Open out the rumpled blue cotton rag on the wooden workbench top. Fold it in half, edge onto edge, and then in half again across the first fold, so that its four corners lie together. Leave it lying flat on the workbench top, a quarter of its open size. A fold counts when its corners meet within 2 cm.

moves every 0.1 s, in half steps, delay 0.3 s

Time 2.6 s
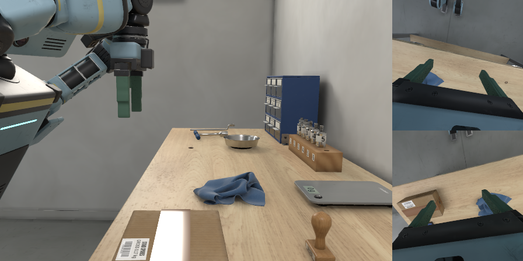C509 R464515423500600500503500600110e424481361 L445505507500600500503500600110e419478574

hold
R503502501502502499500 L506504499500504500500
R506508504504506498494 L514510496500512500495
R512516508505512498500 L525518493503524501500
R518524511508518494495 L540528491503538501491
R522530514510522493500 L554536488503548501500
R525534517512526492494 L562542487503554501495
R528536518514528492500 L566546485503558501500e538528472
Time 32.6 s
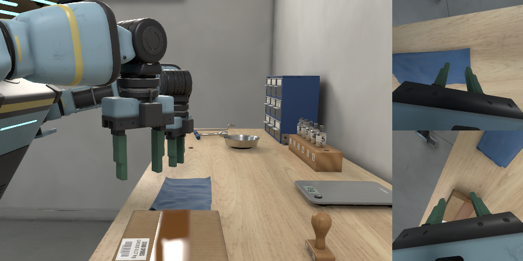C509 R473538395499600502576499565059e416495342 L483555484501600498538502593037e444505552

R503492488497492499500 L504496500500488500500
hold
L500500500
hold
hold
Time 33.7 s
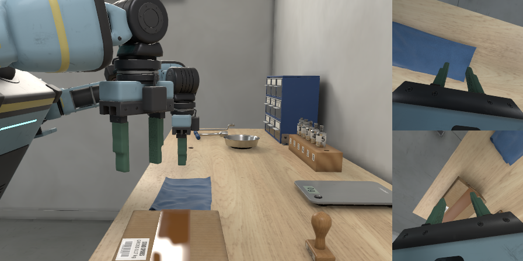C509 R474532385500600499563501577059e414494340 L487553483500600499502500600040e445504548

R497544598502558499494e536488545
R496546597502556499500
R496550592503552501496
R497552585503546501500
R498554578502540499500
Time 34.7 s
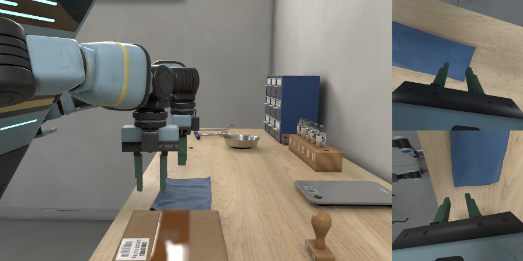C509 R474556428500600500600500507033e432493362 L487553483500600499502500600040e445504548

Re501500502
R500502500500500500500
hold
R500502500500500500496
R502508499
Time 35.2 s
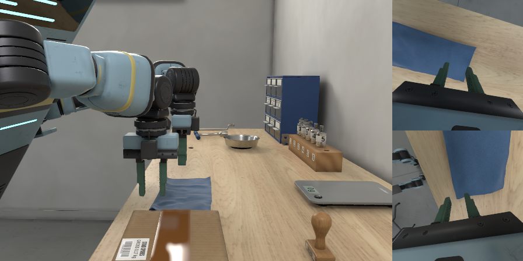C509 R473560433500600500600500498033e435494367 L487553483500600499502501600040e445504548

R504520500500500500494
R506530499
R505534498
R502528499
R500518500
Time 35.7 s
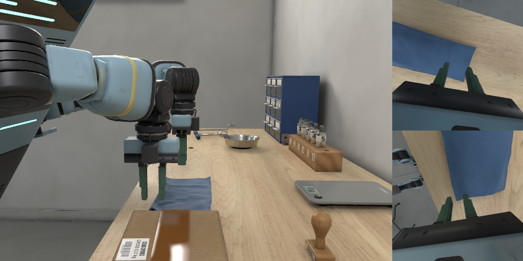C509 R474563433500600500600500498026e435495368 L487553483500600499502501600040e445504548

R500508500
R500502500500500500492
R498500501
R496500500500500500484
R491500500
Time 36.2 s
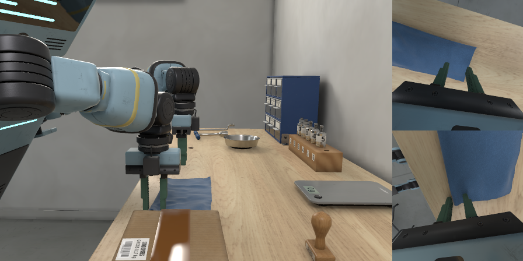C509 R474568433500600500600500498026e436498368 L487553483500600499502501600040e445504548

R491500500500500500495
R491500500
R491502500
hold
hold
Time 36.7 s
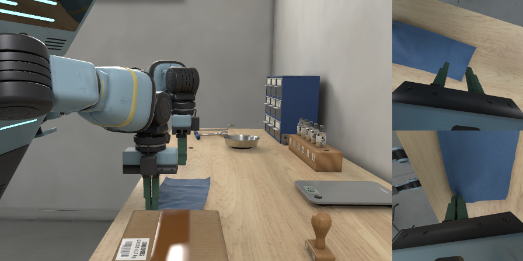C509 R473568433501600500600499498003e436498367 L487553483500600499502501600040e445504548

hold
R497500499501500502505
R494500501501500502516
R487498500
R480496500
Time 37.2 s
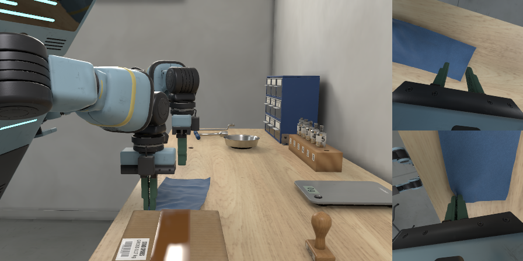C509 R472568433500600500600500498005e436498367 L487553483500600499502501600040e445504548

R474490501
R473480499500498500514
R482470495501490497500
R494466487506480495511
R508468479513468490500e475496459
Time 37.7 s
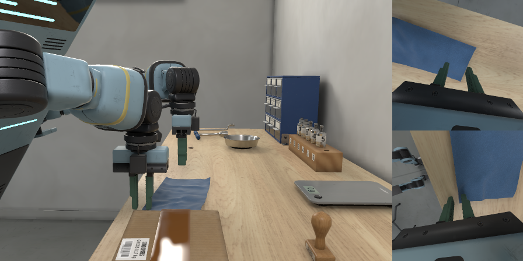C509 R467567433500600501600500498026e435497365 L487553483500600499502501600040e445504548

R521472473517458488512
R527476468519450485500
R531480466521448484510
R531482466520446482500
R531482466520444482511
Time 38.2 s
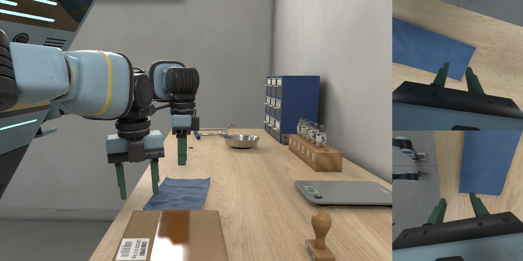C509 R468558428507599511596491525055e429496356 L487553483500600499502501600040e445504548

R530480464522444481500e469530457
R530480464522444481512e473528464
R528480465520444482500e478532471
R526482466521444484508e486532480
R525482469519450485500e492524488
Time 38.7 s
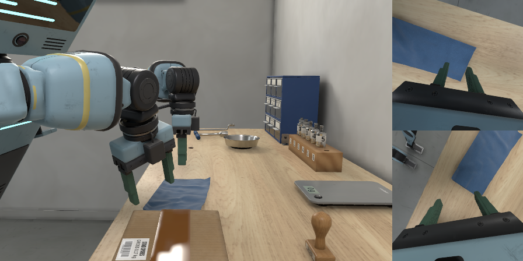C509 R476553419511593535569467564084e420505342 L487553483500600499502501600040e445504548

R521484473518456485504
R514490478512466488500
R509492485507478492500
R504498494503490497500
hold
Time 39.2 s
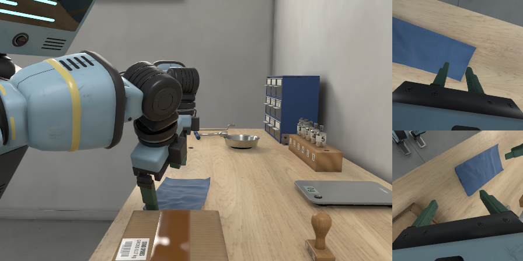C509 R482548410503584555529447579101e417512338 L487553483500600499502501600040e445504548

R500500500500500500500
hold
L500502500
L503512501500502500500
L508524503500506500500
L512540503502512499500
L513554505503514501500
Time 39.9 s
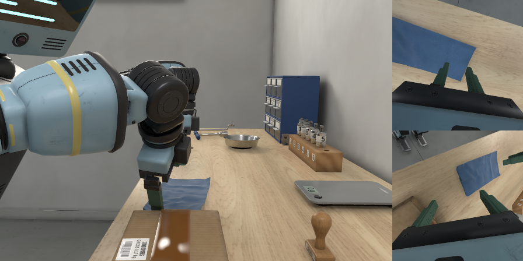C509 R483548409501582557522444580101e417513338 L487553483500600499502501600040e445504548

L511554504501512502500
L508544503500508500500
L504530500e502510499
L503518501e500500500
L500508500
